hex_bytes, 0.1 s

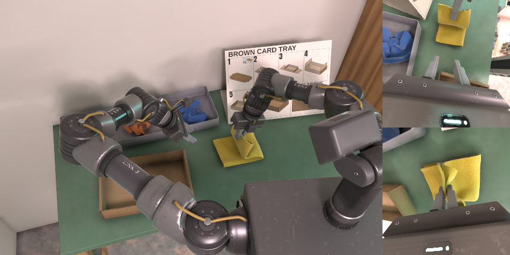R 158 1127 824, -24 97 -3, 94 24 26, 7. L -22 1053 778, 55 82 15, 26 0 -97, 36. Base. Camera 1203, -2 79 61, 100 2 0

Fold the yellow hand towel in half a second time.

7FE7E7843800800800EFA800800800800800800ACA800800800
